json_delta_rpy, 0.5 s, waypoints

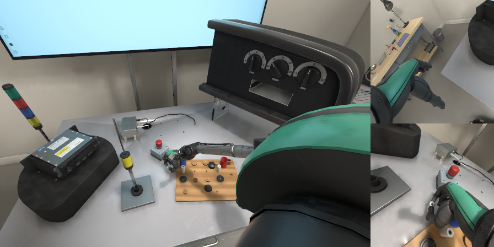R 506 -342 791, 2 31 -95, 100 -7 -1, 4, tips 18 32 106, 19 59 109, 6 44 69, -10 40 61, -21 40 55. L 449 280 1018, -1 0 -100, -82 -57 1, 96, tips 15 12 123, 21 -106 124, 4 -106 125, -13 -107 122, -28 -104 102. Base. Head -42 38. Camera 67 -58 1487, 58 -53 -62, -67 -74 0

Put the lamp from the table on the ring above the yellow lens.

{"right": {"position": {"x": 1.5, "y": 10.2, "z": 59.9}, "grip": 0.00, "thumb": {"thumb_x": -0.3, "thumb_y": 1.2, "thumb_z": -1.6}, "index": {"index_x": 0.7, "index_y": -4.8, "index_z": -2.0}, "middle": {"middle_x": 0.0, "middle_y": 0.0, "middle_z": -3.9}, "ring": {"ring_x": 0.0, "ring_y": 1.0, "ring_z": -2.7}, "little": {"little_x": -0.1, "little_y": 1.2, "little_z": -2.7}}, "left": {"position": {"x": 0.1, "y": 0.0, "z": -0.1}}, "base": {"forward": 0.0, "left": -0.2, "turn_left": 0.0}}
